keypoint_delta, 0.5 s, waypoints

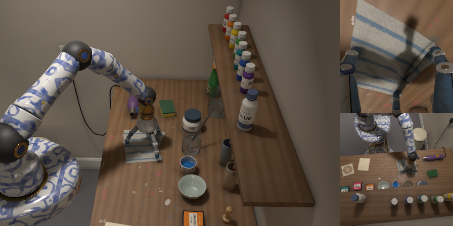R -51 1093 1058, 2 100 -1, 100 -2 -2, 142, tips 0 -88 144, 75 43 145, -75 43 144. Camera 1865, 3 66 75, 100 -4 0

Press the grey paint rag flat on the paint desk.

R507509500501501499501499499t500496497i507504495m492505494
